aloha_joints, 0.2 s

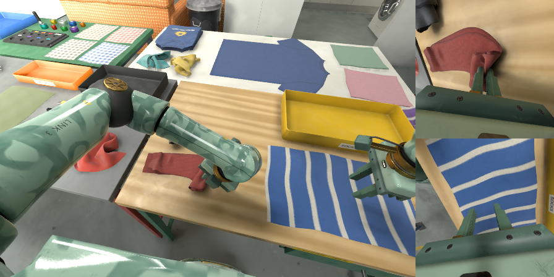R joints 72 76 -79 123 108 -94 -8, 377 -334 972, 5 7 -100, 99 -12 4, 40. L joints 83 4 -114 98 104 -115 115, 377 57 874, 18 40 -90, -36 -82 -44, 8. Torso joints 376. Base. Head 10 52. Camera 127 12 1406, 61 11 -79, 17 -99 0
[1.443, 0.076, -1.984, 1.712, 1.823, -2.001, 2.010, 0.07, 1.248, 1.325, -1.374, 2.143, 1.877, -1.633, -0.142, 0.36, 0.376, 0.000, 0.000, 0.000, 0.173, 0.907]

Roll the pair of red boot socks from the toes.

[1.426, 0.160, -1.913, 1.769, 1.793, -1.969, 1.957, 0.05, 1.251, 1.326, -1.372, 2.144, 1.880, -1.636, -0.140, 0.36, 0.375, 0.000, 0.000, 0.000, 0.173, 0.907]
